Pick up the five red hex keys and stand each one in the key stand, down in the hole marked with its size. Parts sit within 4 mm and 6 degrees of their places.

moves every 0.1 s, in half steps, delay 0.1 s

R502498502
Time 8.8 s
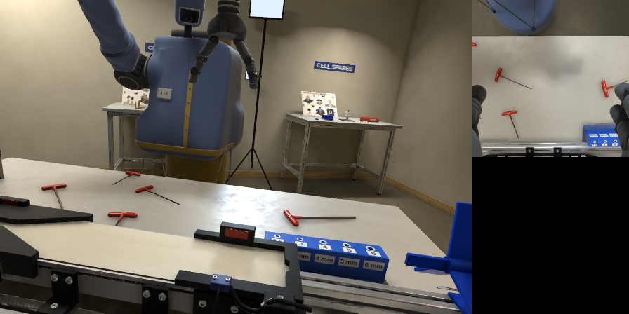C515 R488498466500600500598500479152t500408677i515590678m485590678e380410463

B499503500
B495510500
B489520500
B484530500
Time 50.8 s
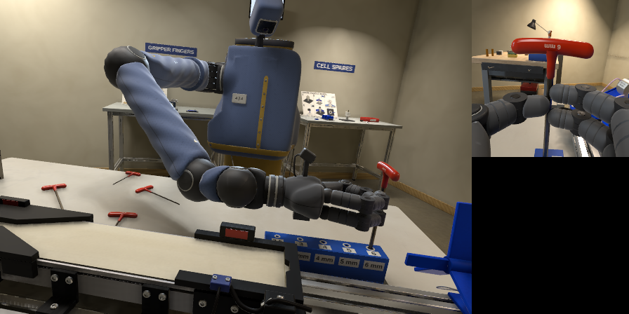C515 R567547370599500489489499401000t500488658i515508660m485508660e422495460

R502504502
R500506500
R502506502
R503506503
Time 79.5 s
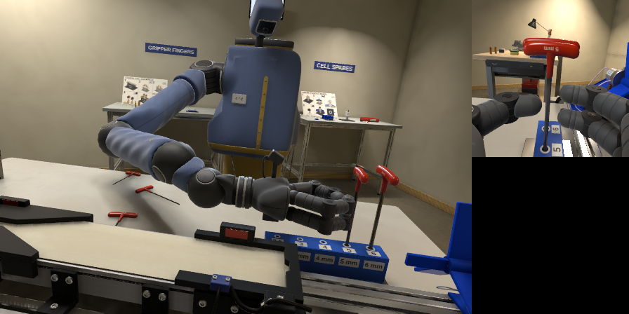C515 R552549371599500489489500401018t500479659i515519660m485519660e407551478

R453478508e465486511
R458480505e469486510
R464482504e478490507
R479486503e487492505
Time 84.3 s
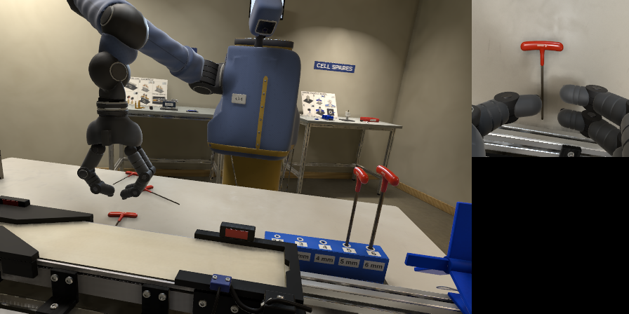C515 R437566399504600500600496503018t500479659i515519660m485519660e383445491

R493504505
hold
hold
hold
R503506503
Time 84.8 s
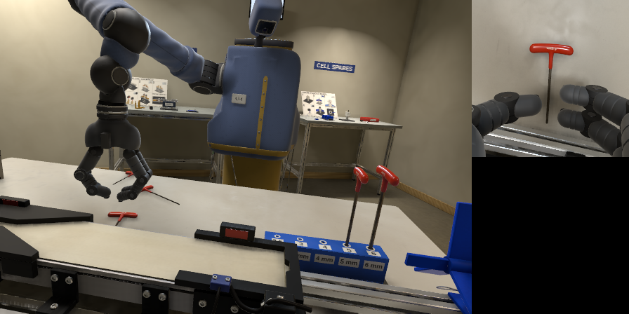C515 R435567400501600500600499507018t500479659i515519660m485519660e384445491

R503516503
R502526502e505516489
R502534502
R503538503
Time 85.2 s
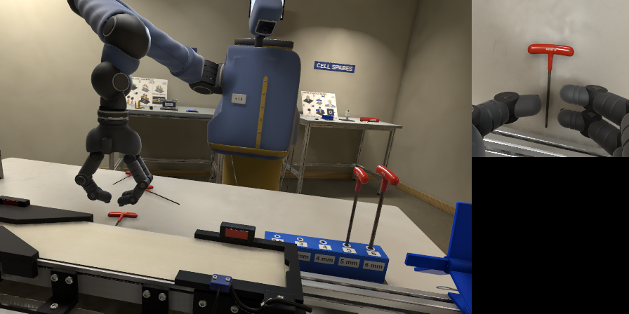C515 R435571400500600500600500507018t500479659i515519660m485519660e384446490

R502540502500500502500
R502538502
R502536500
R502526500
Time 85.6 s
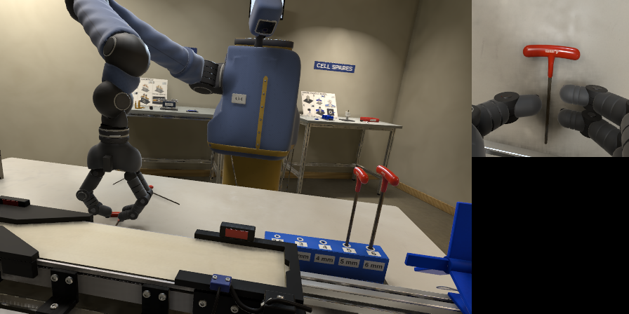C515 R435580400500600501600500507018t500479659i515519660m485519660e384452487

R502520502
R502514502
R502508502
R502502500
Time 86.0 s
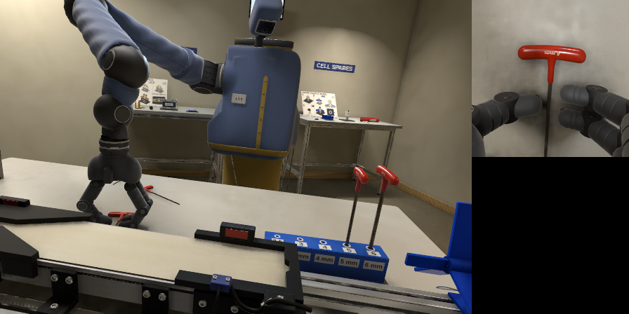C515 R435586400500600500600500507018t500479659i515519660m485519660e383455486

hold
hold
Rt500505500i500496500m500496500
Rt500506500i500495500m500495500
Rt500506500
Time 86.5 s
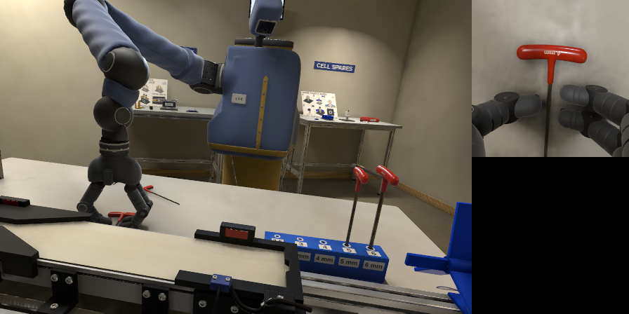C515 R435586400500600500600500507017t500480659i515519660m485519660e383456486

Rt500504500i500495500m500495500
Rt500503500i500495500m500495500
Rt500503500i500495500m500495500
Rt500504500i500495500m500495500
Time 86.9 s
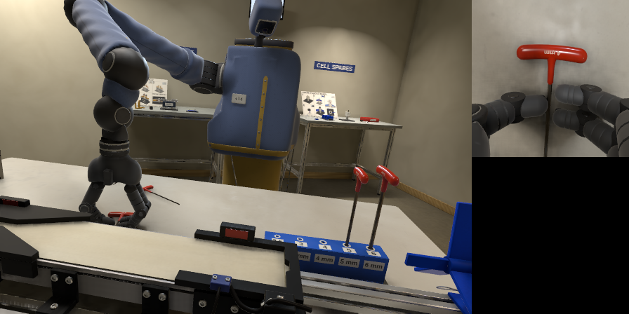C515 R435586400500600500600500507005t500486659i515513660m485513660e383456486

Rt500504500i500495500m500495500
Rt500504500
Rt500500499i500499499m500499499
Rt500502497i500498498m500499498
hold
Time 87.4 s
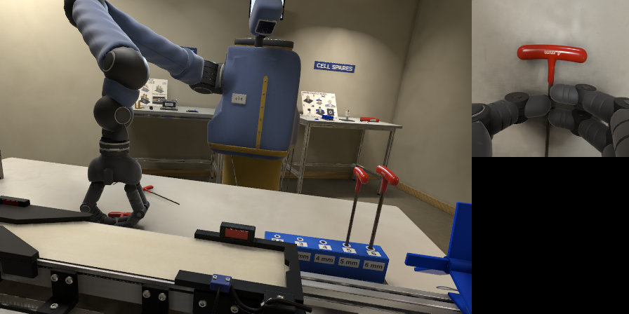C515 R435586400500600500600500507000t500489659i515509661m485509661e383455486

Rt500504498i500497499m500497499
Rt500503499
Ri500497499
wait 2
R502492500
R502488500e504494499
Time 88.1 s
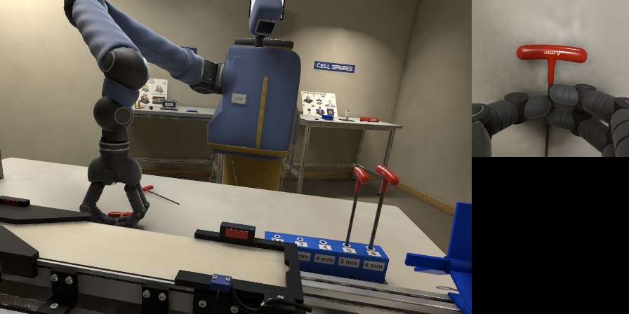C515 R435586400500600500600500507000t500489658i515509660m485508660e383456486

R504482501
R503478503
R502478502t500504498i500497498m500497498
R502480502
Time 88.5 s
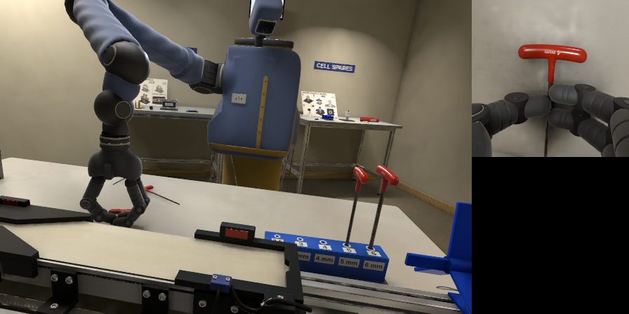C515 R435583400500600500600500507000t500489658i515508660m485508660e384453487

R502480502t500505497i500496498
R504480501
R504486501
hold
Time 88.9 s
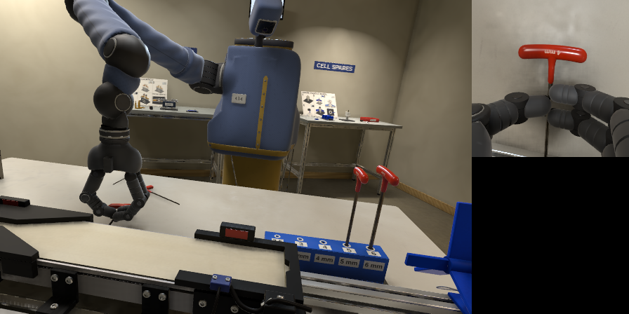C515 R435579400500600500600500507000t500489659i515508660m485508660e384451488

hold
R508490500500504498500
R517480498499508494500
R526474493498512489500
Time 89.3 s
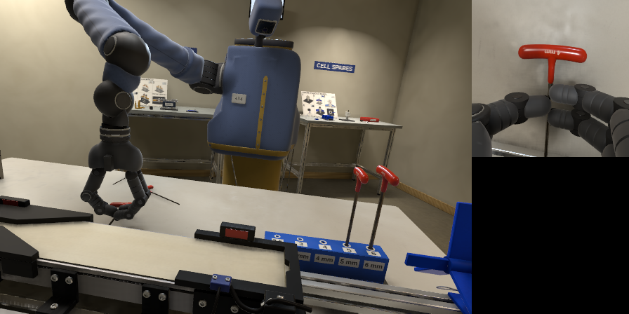C515 R436578400501600500600499505000t500489659i515508660m485508660e384451488

R535468491499516485500
R545460490500520482500e486510507
R552454489501524478500e484512509
R552450487501526476500e480518508
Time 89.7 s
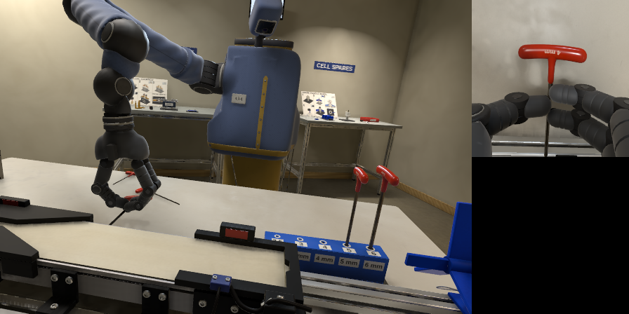C515 R445571398513599499599487491000t500489659i515508660m485508660e381452489

R552452487503524476500e480522506
R554454487504524474500e483526504
R554458487506524475500
R554456487506524475500
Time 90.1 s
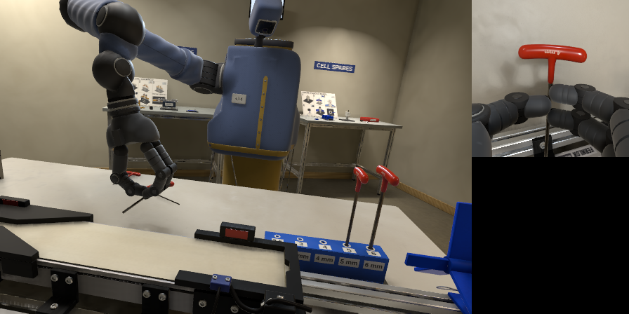C515 R457561395530595497592471473000t500489659i515508660m485508660e377455491

R556456486506524475500
R556460488508524475500
R556462490510522475500
R556466490510522474500e488540497
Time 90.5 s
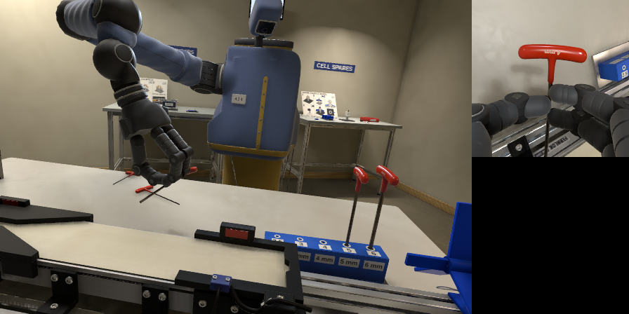C515 R469552391546589495578457455000t500489659i515508660m485508660e374461491

R554470487510522474500
R554474489512520474500
R554476489512520474500
R556476488512520474500
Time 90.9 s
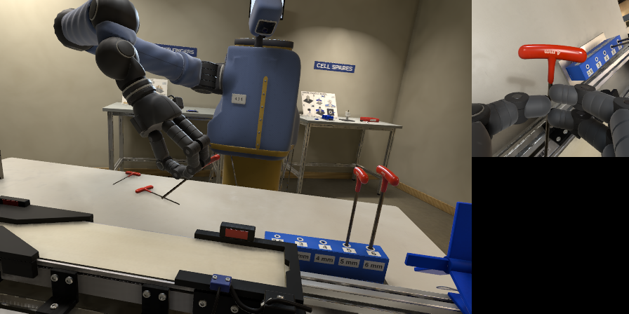C515 R481546389561579494561449440000t500489658i515508660m485508660e373469490

R556478488514518474500
R556482488514518474500e498558491
R554486489514518472500e497560495
R553486491516518473500
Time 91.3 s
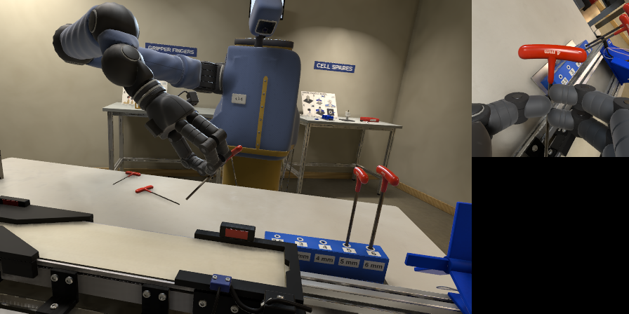C515 R493542385573568492542447426000t500489658i515508660m485508660e372480489

R553490491516516473500
R556492490516514473500
R558494488518514473500
R556496488518514473500
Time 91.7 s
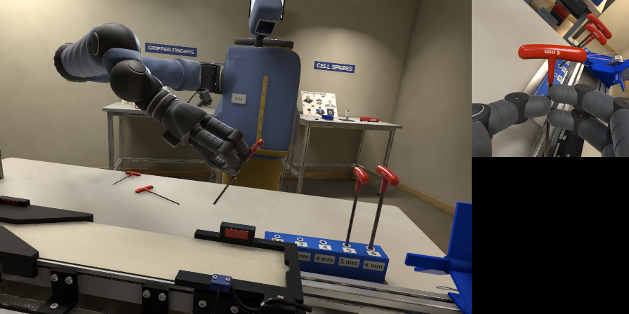C515 R505540383584554491523451416000t500489658i515508660m485508660e373494487

R554500487518514473500
R554502487520512474500
R556502488520510474500e527576488
R558506488521510472500e526574492
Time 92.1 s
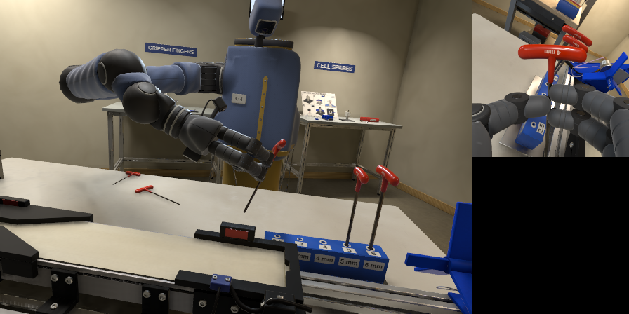C515 R517539379592538490506462408000t500489658i515508660m485508660e377510484

R557508490521508472500e532582493
R558508488520508474500
R558510486520508474500
R558512488523506472500
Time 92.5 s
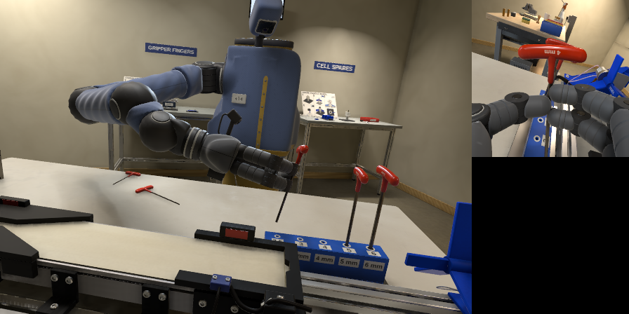C515 R529541376597522490495477403000t500489658i515508660m485508660e384525482

R556514488522504474500
R549512490519504478500
R543508493515502481500
R531506497512502484500
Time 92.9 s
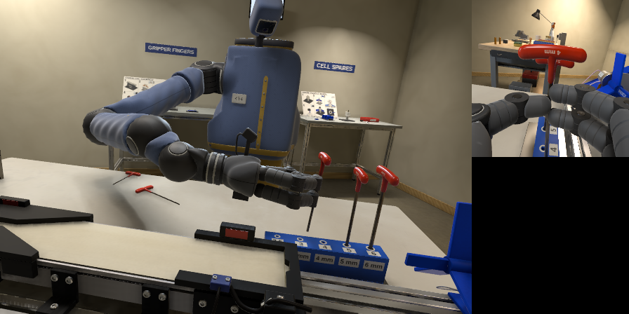C515 R540544373599506489490495401000t500489658i515508660m485508660e395542481

R523504497508502490500
R513502499e511512498
Re502500498
hold
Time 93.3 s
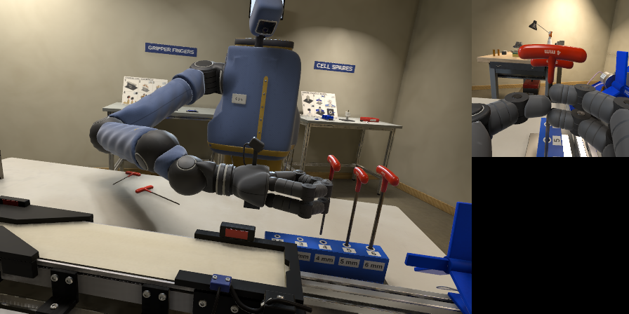C515 R544544373599500489489500401000t500489658i515508660m485508660e400548481

hold
R504500501
R506504499
R506506499
R508506500
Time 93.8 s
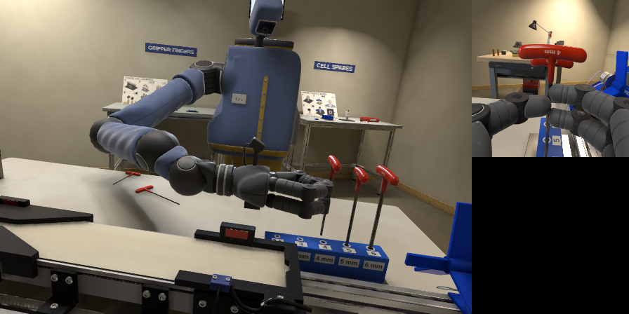C515 R544545373599500489489500401000t500489658i515508660m485508660e400548480

R506506501
R506506501
hold
hold
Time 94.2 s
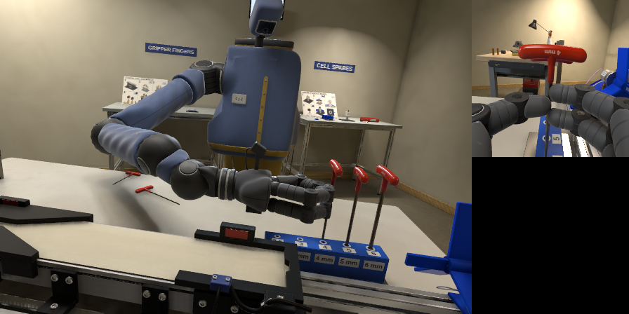C515 R545547372599500489489500401000t500489658i515508660m485508660e401549480

hold
R502500502
R500502502
R500502502
R502504500
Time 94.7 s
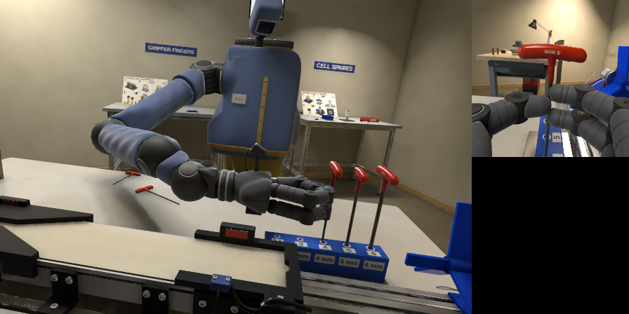C515 R545547372599500489489500401000t500489658i515508660m485508660e401549480

R502504500
R502504500
R502506500
R502508502
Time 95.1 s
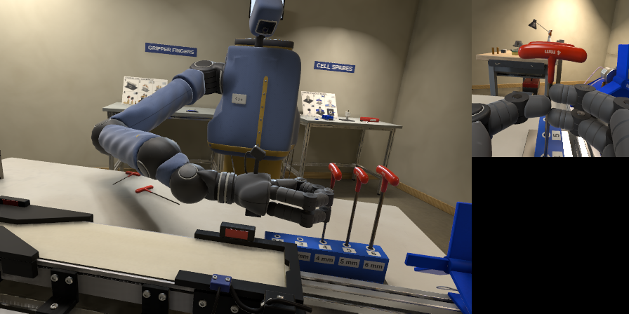C515 R545548372599500489489500401000t500489658i515508660m485508660e401550480

R502508502
R502506500
hold
hold
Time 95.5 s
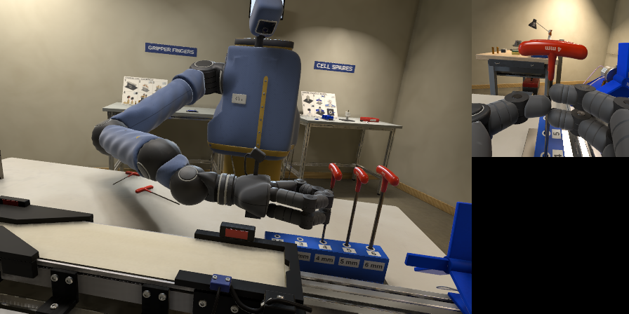C515 R545549372599500489489500401000t500489658i515508660m485508660e401550481

R502498502
R503494503
R503492503
R506492501
hold
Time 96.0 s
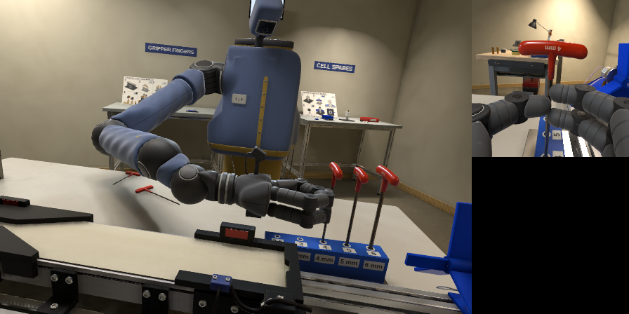C515 R545549372599500489489500401000t500489658i515508660m485508660e401550481

R506496501
Rt500504498m500496498
hold
hold
R502498502
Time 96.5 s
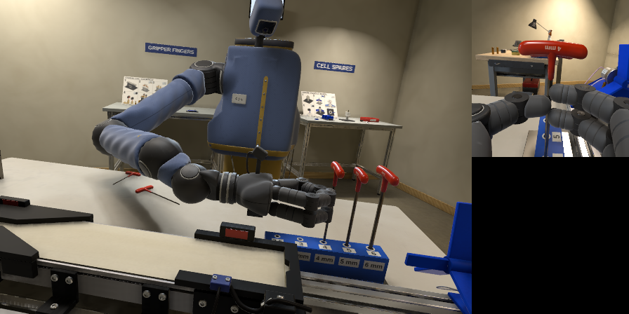C515 R546548372599500489489500401000t500489659i515508660m485508660e402550480

R502500502
R502502502
R502504502
R502504502
R502504502
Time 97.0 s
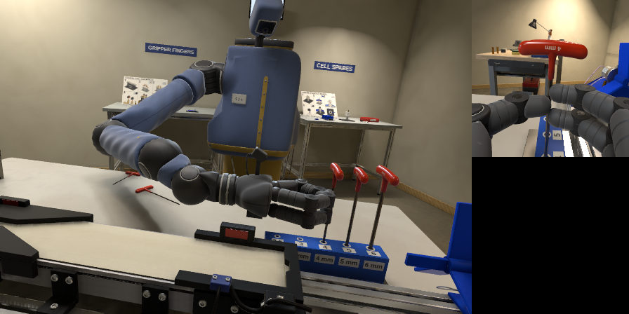C515 R546549372599500489489500401000t500489659i515508660m485508660e402550480

hold
hold
hold
R502500500
R502504500
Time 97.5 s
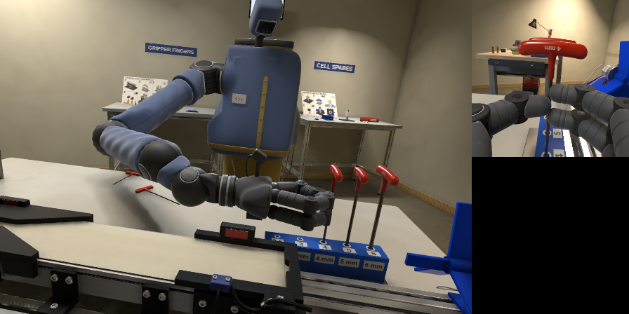C515 R545550372599500489489500401000t500489659i515508660m485508660e402551481

R502506500
R502508502
R502510502e502502500
R502512500e502500498
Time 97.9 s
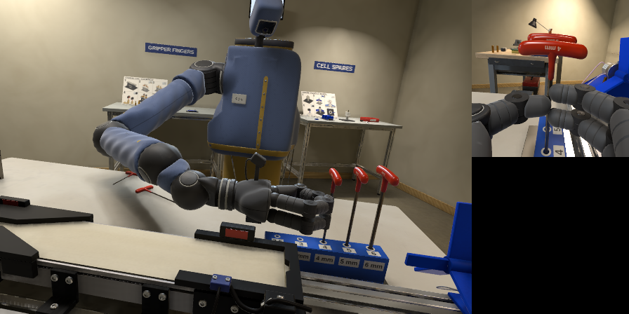C515 R545552372599500489489500401000t500489659i515508660m485508660e402551481

R502510498e504502499
R504512501e506506499
R503512503e506508501
R502512502e506508501
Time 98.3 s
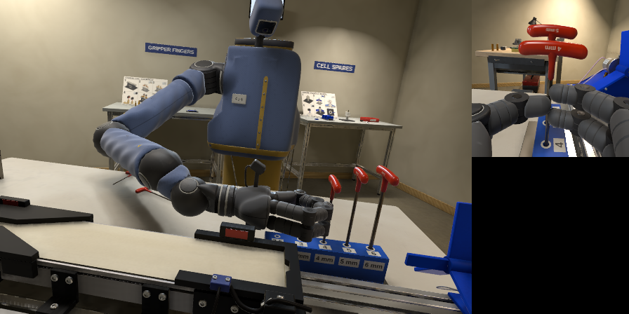C515 R546555372599500489489500401000t500489659i515508660m485508660e402552481

R502512502e504506501
R502512502e504504501
R502512500e506504499
R504510501e506504499
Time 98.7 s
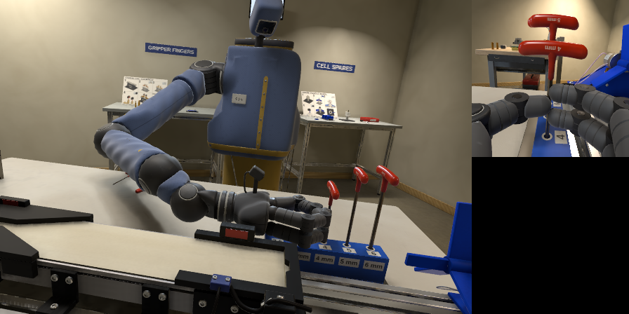C515 R545558372599500489489500401000t500489659i515508660m485508660e403553481

R504510501e506506499
R502506500e504504499
Re504502499
hold
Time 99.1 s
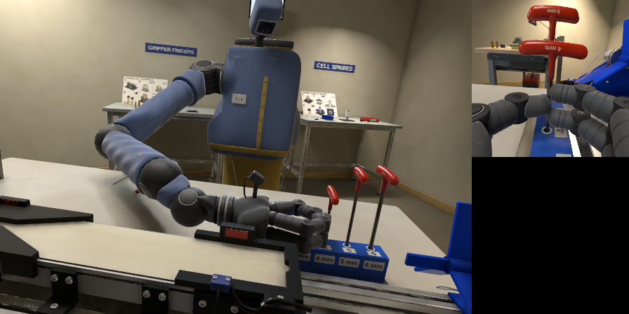C515 R545561372599500489489500401000t500489659i515508660m485508660e403554482

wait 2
Rt500502499i500498499m500498499
Rt500499500i500499500m500499500
Rt500498500i500502500m500502500
Rt500497500i500503500m500503500
Rt500496500i500505500m500505500
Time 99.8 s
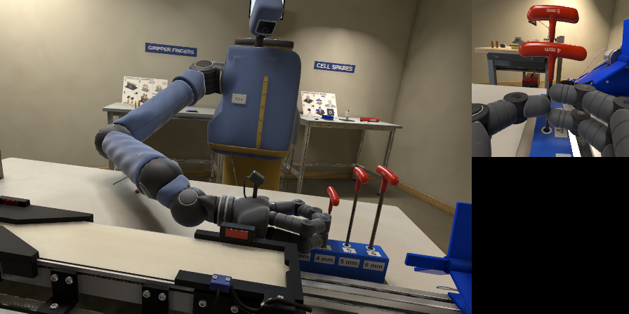C515 R546560372599500489489500401000t500488659i515508660m485508660e403554482

Rt500493500i500511500m500510500
Rt500494500i500511500
Ri500507500
Ri500502500
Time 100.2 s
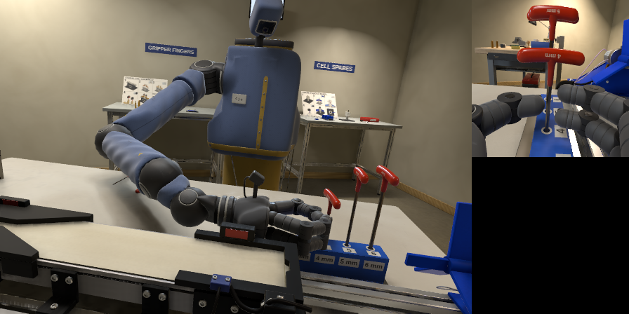C515 R546560372599500489489500401014t500481659i515518660m485517660e403554482

hold
Ri500499500
hold
R495496503
R483490502
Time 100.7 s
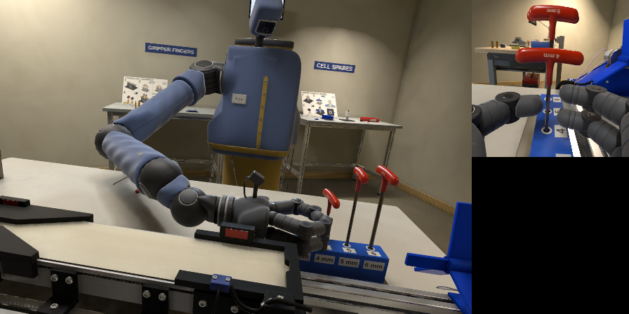C515 R546560372599500489489500401016t500480659i515519660m485519660e403554482

R470484506
R461480508
R455476509
R453474508e466486513
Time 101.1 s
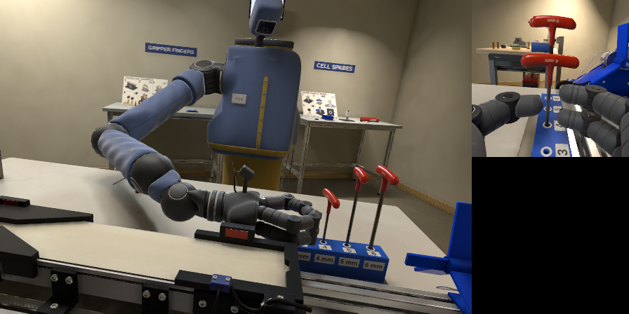C515 R539558373599500488488500401016t500480659i515519660m485519660e399553484

R456478507e469484512
R466482505e478486507
R479486503
hold
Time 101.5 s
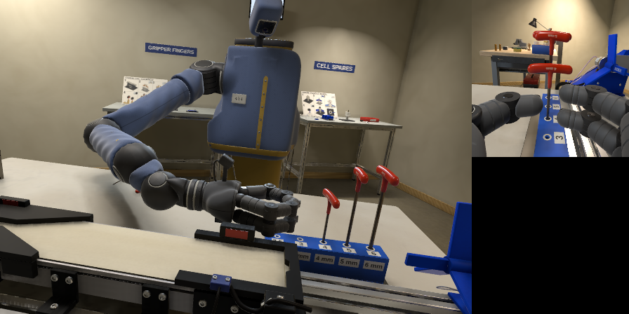C515 R530554374599500488488500401016t500480659i515519660m485519660e392550487

hold
R502498500
hold
hold
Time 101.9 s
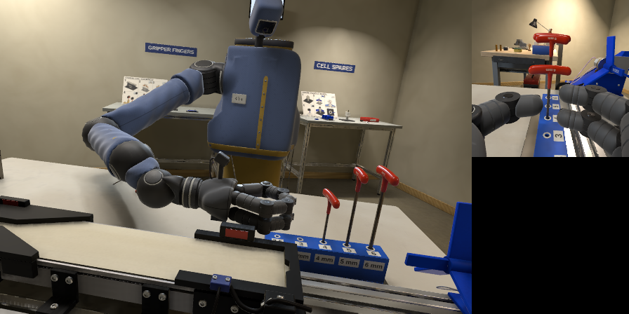C515 R529553374599500489489500401016t500480659i515519660m485519660e391550487

R499496506498500502500
R492494510492500507500
R484492515485500511500
R479490520483498513500
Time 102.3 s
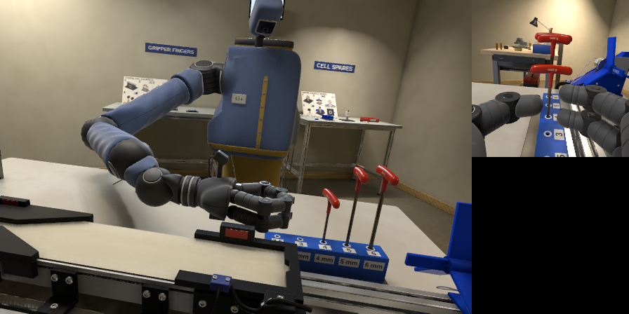C515 R527553375599502489489497401016t500480659i515519660m485519660e389549487

R476488527478498518500
R471486530473498521500
R468486532472496523500
R470488532472494523500
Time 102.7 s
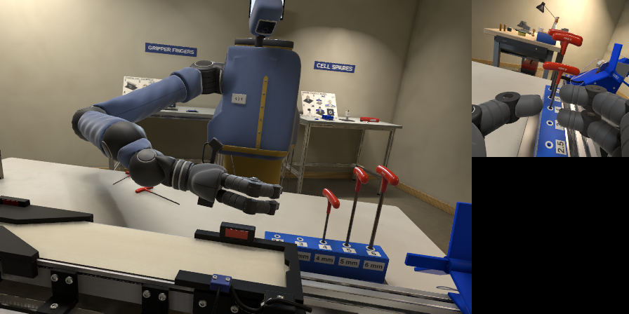C515 R522551380599512488491479403016t500480659i515519660m485519660e380540490

R468486532472492523500e461434508
R468488534475492521500e463436508
R468488532475492521500e467440509
R472490533472490523500e471440510
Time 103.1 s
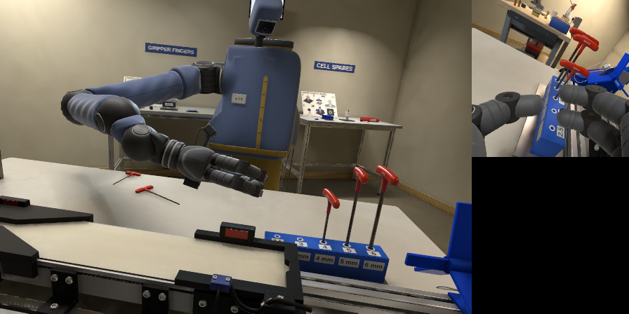C515 R514549387596525489500459409016t500480659i515519660m485519660e371527493

R472488533472488523500e473438510
R470488532474488523500
R468490532477488522500
R468490532475486521500
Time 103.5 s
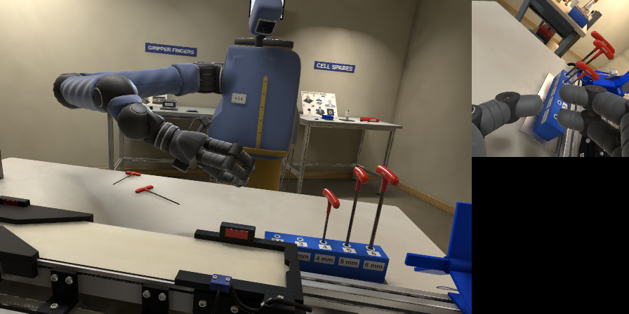C515 R507548394592538489514442419016t500480659i515519660m485519660e364514496

R468492532474484523500
R471490530476484523500
R470492532479484522500
R472494533477482521500e485442511
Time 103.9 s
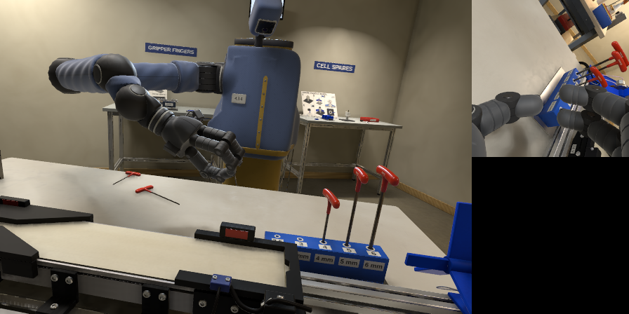C515 R500547401586550490532432434016t500480659i515519660m485519660e359503500

R472496533477482522500
R470496532479482522500
R470500534481480522500
R470500532481480522500
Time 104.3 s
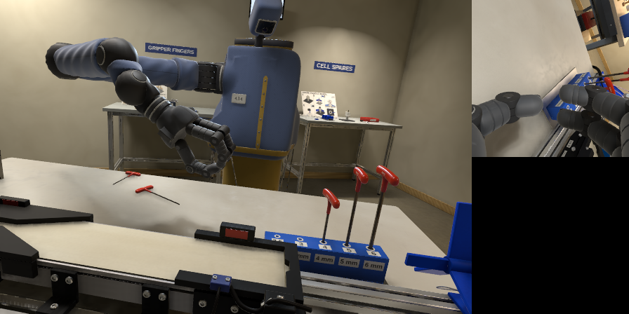C515 R493547408579561491550428451016t500480659i515519660m485519660e356492503

R471502530481480522500
R471500528481478522500
R473502531483476523500
R473502531483476521500e500454508
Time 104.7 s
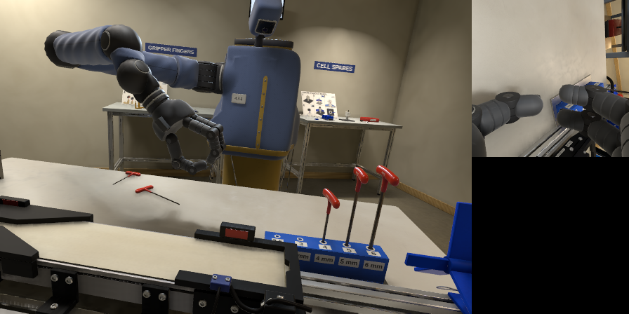C515 R485548414569572492567432472016t500480659i515519660m485519660e354482506

R473504529483476521500
R471506530485476521500
R470508532485476521500
R470508534485476521500
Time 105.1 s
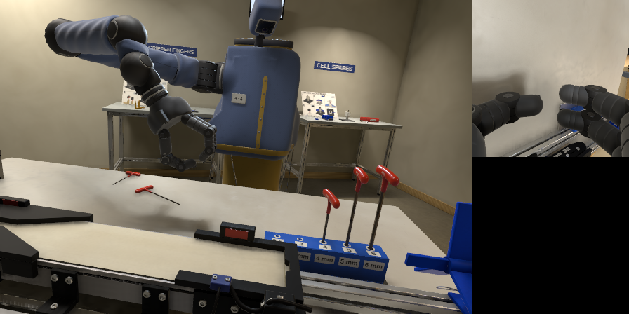C515 R478550421559580493580441493016t500480659i515519660m485519660e354473509

R470508534487474522500
R471508530489474522500
R473510531489474520500e507462506
R470512532489472520500e505466507
